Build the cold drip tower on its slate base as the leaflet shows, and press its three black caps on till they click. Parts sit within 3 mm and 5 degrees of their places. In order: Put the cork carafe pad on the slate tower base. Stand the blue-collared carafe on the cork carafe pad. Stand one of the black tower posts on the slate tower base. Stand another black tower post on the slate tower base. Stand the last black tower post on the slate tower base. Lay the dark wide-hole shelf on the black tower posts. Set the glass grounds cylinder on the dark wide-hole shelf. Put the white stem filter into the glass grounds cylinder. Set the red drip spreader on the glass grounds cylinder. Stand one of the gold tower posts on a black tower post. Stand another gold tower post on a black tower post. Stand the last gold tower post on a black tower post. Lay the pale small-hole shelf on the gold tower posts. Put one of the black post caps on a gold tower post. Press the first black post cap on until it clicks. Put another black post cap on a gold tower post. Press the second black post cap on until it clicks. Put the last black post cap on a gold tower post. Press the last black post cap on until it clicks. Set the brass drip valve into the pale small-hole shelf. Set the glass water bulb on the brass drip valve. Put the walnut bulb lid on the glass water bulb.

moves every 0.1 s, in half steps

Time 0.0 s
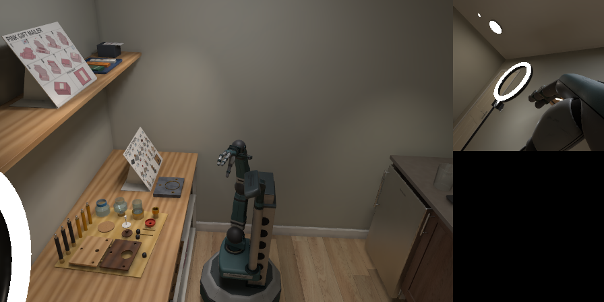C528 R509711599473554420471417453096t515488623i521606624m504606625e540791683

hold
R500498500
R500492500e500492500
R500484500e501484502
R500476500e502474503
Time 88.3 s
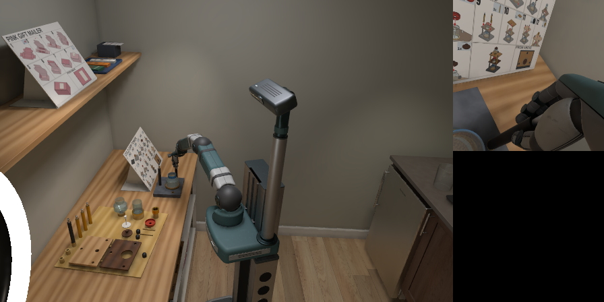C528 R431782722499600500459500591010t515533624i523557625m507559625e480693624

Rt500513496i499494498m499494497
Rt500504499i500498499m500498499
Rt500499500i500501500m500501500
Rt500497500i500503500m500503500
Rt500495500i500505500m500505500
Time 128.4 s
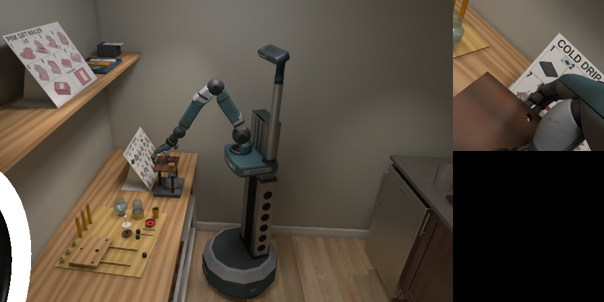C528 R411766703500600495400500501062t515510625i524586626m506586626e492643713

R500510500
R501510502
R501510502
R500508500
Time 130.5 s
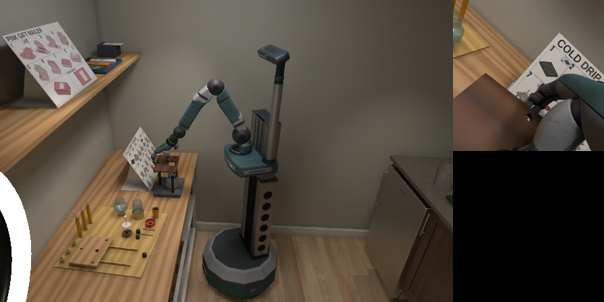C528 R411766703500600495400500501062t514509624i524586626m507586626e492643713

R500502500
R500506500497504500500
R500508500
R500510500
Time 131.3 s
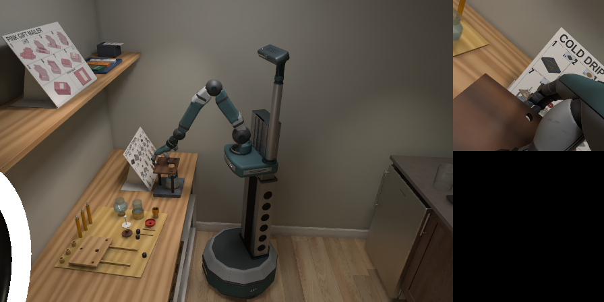C528 R411769703500600493400500503062t514510624i524586626m507586626e490644712

R500510500
R500508500
R500508500t503529495m499485498
R500510500
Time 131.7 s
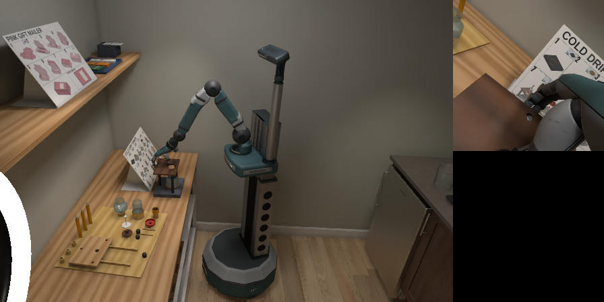C528 R411771703500600493400500503062t514510624i524586626m507586626e488645712

R500510500
R500510500
R501510502
R501508502
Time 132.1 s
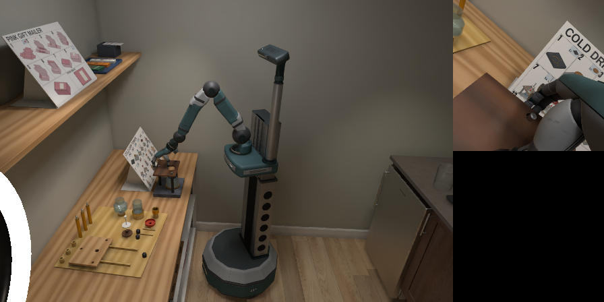C528 R411774703500600493400500503062t514510624i523586626m506586626e486646712

R500504500
R500502500
hold
hold
Rt501515499i500492500m500492499
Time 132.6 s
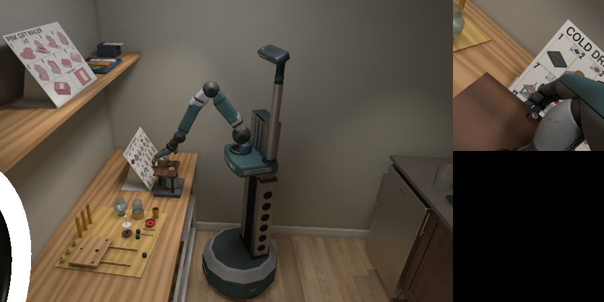C528 R411774703500600493400500503062t514509624i523586626m506586626e486647712

Rt500500501i500499500m500499500
Rt500498500i500502500m500502500
Rt500497500i500505500m500505500
Rt501491499i500510500m500510499
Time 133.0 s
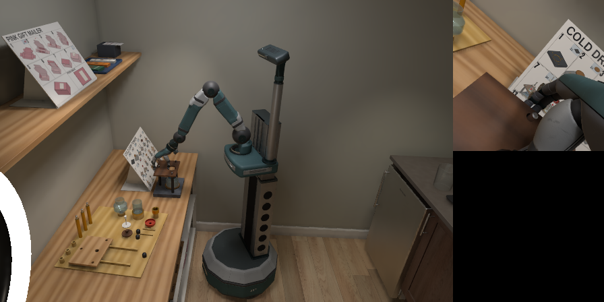C528 R411774703500600493400500503067t514506625i524588626m507588626e486647712

Ri500508500m500507500
Rt501495500i500502500m500503500
Rt500499500m500499499
Rt500501500
Rt500501500
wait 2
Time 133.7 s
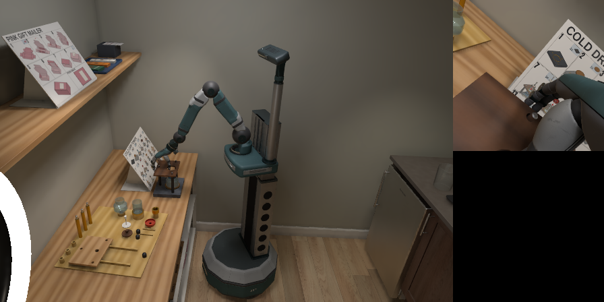C528 R411774703500600493400500503080t515499624i524594626m507594625e486647712

R500482500
R500464503t500505500i500496499m500495500
R497456522501504502500
R493458548503508500500i500496500
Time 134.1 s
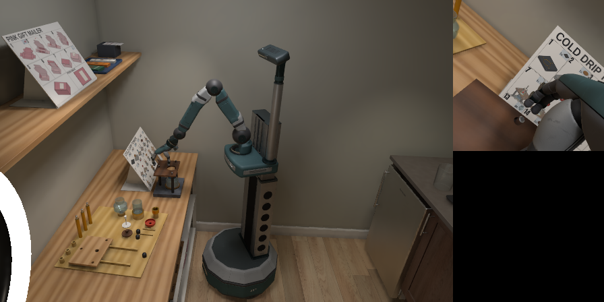C528 R411767706499600494400500505072t515503624i524590625m506589625e490644713

R490466570504512499500t500508500i500497500m500496500
R488474587504514499500t500501500i500499500m500499500
R488480594504514499500m500501500
R486484595506514498500
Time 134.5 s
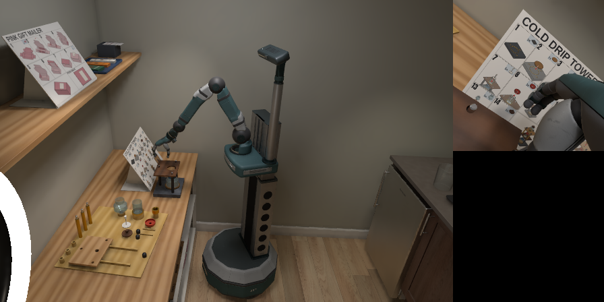C528 R409763721500600496401500513067t515506624i524588625m506588625e494642718

R487490590506512498500m500501500
R490494577504510499500
R494498559504508499500
R496498541
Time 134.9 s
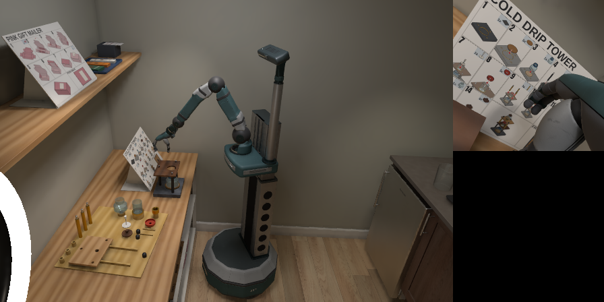C528 R406761738501600499402501521069t515505624i524588625m506589625e493643723

R497500522
R499500508500502500500
hold
hold
hold
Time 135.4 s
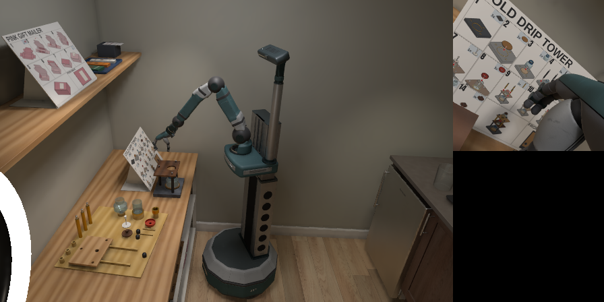C528 R406761740501600500403501522069t515505624i524588625m506589625e493643724

B500500504
B500500511
B500500521
B500500529
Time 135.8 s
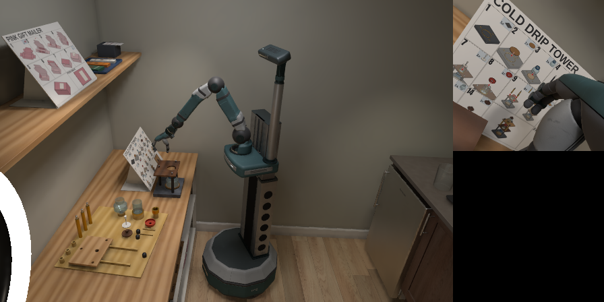C528 R405761734501600500402501518069t515505624i524588625m506589625e493643723

R502500499 B500500537
B500500544
B500500552
R499500498 B500500558
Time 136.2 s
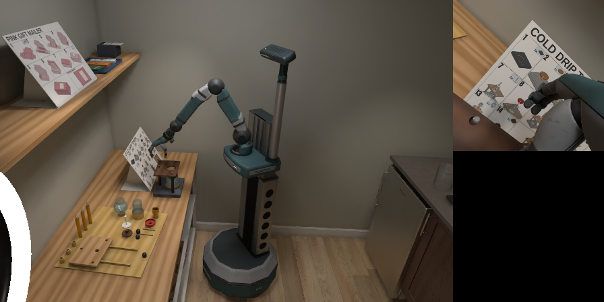C528 R405761714501600500400501505069t515505624i524588625m506589625e493643716

B500500564
R500500497500498500500 B501500569
B501500573
B500500578
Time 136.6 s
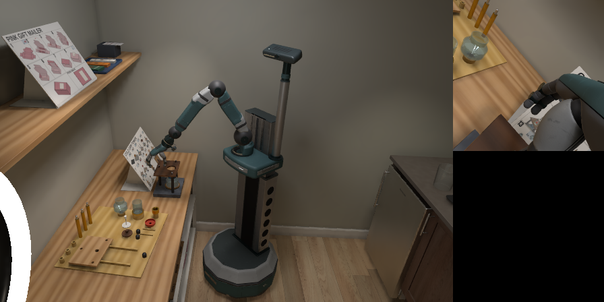C528 R408761688501600500401501486069t515505624i524588625m506589625e495643704

R500500500500500500500 B500500581
B500500583
B500500585
B500500585
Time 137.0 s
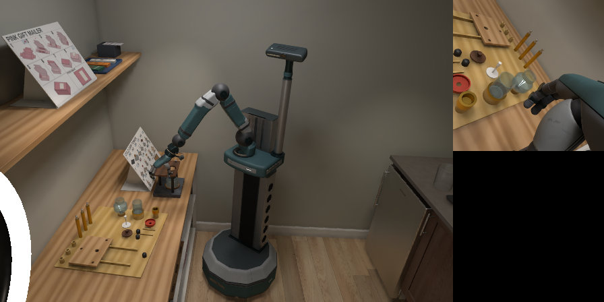C528 R422761651501600500409501460069t515505624i524588625m506589625e500643692

B500500585
B500500584
B501500582
B501500579
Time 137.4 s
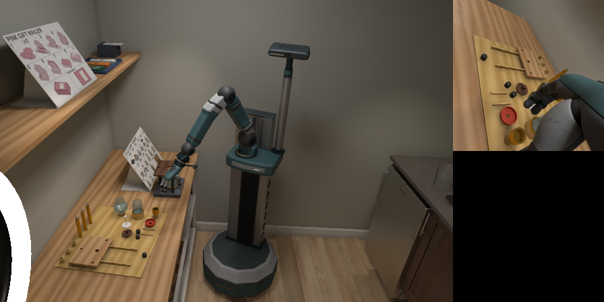C528 R442761623501600500421501439069t515505624i524588625m506589625e508643681

B500500575
B500500570
B500500565
R500500500 B500500559
